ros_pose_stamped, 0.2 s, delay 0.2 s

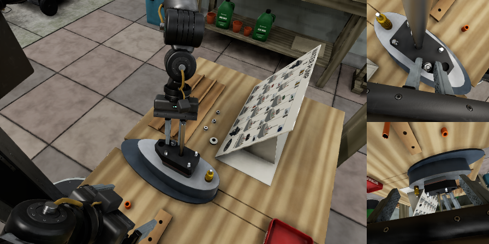R 466 -7 992, 17 56 -81, -96 29 0, 110. L 481 213 945, 11 -42 -90, -96 -27 0, 22. Base. Camera 602 -128 1468, -18 61 -77, 94 34 5
right_pose: {position: {x: 0.4660, y: -0.0072, z: 0.9918}, orientation: {x: -0.566, y: 0.764, z: 0.184, w: 0.250}}
right_gripper: {position: 0.1096}
left_pose: {position: {x: 0.4806, y: 0.2129, z: 0.9454}, orientation: {x: 0.777, y: -0.588, z: 0.178, w: 0.138}}
left_gripper: {position: 0.0221}
base: {forward: 0.0000, left: 0.0000, turn_left: 0.000}

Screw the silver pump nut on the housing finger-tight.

right_pose: {position: {x: 0.4658, y: -0.0071, z: 0.9918}, orientation: {x: -0.566, y: 0.764, z: 0.183, w: 0.250}}
left_pose: {position: {x: 0.4788, y: 0.2124, z: 0.9453}, orientation: {x: 0.863, y: -0.452, z: 0.200, w: 0.104}}
